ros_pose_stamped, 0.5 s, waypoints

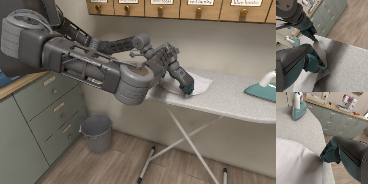R 622 -202 915, 21 13 -97, 38 -92 -4, 0, tips 15 49 124, 15 63 126, 7 45 63, -10 43 56. L 548 -43 914, 15 10 -98, -46 89 1, 0, tips 10 -40 125, 16 -52 126, 6 -44 65, -10 -43 58. Base. Camera 188 -823 1407, 24 79 -56, 95 -32 -4
right_pose: {position: {x: 0.6222, y: -0.2017, z: 0.9151}, orientation: {x: -0.974, y: -0.191, z: -0.115, w: 0.044}}
right_gripper: {position: 0.0000}
right_thumb: {thumb_x: 0.0154, thumb_y: 0.0486, thumb_z: 0.1240}
right_index: {index_x: 0.0151, index_y: 0.0631, index_z: 0.1255}
right_middle: {middle_x: 0.0066, middle_y: 0.0455, middle_z: 0.0632}
right_ring: {ring_x: -0.0103, ring_y: 0.0430, ring_z: 0.0557}
left_pose: {position: {x: 0.5482, y: -0.0433, z: 0.9141}, orientation: {x: -0.237, y: 0.967, z: 0.028, w: 0.087}}
left_gripper: {position: 0.0000}
left_thumb: {thumb_x: 0.0102, thumb_y: -0.0404, thumb_z: 0.1254}
left_index: {index_x: 0.0165, index_y: -0.0521, index_z: 0.1257}
left_middle: {middle_x: 0.0061, middle_y: -0.0444, middle_z: 0.0646}
left_ring: {ring_x: -0.0105, ring_y: -0.0426, ring_z: 0.0580}
base: {forward: 0.0000, left: 0.0000, turn_left: 0.000}

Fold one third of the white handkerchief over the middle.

right_pose: {position: {x: 0.6010, y: -0.2173, z: 0.9120}, orientation: {x: -0.974, y: -0.192, z: -0.118, w: 0.040}}
right_thumb: {thumb_x: 0.0163, thumb_y: 0.0622, thumb_z: 0.1184}
right_index: {index_x: 0.0171, index_y: 0.0496, index_z: 0.1208}
right_middle: {middle_x: 0.0066, middle_y: 0.0448, middle_z: 0.0629}
right_ring: {ring_x: -0.0102, ring_y: 0.0423, ring_z: 0.0563}
left_pose: {position: {x: 0.5266, y: -0.0571, z: 0.9120}, orientation: {x: -0.237, y: 0.967, z: 0.028, w: 0.087}}
left_thumb: {thumb_x: 0.0155, thumb_y: -0.0518, thumb_z: 0.1221}
left_index: {index_x: 0.0180, index_y: -0.0411, index_z: 0.1221}
left_middle: {middle_x: 0.0061, middle_y: -0.0444, middle_z: 0.0648}
left_ring: {ring_x: -0.0104, ring_y: -0.0426, ring_z: 0.0581}
base: {forward: -0.0001, left: -0.0001, turn_left: 0.000}
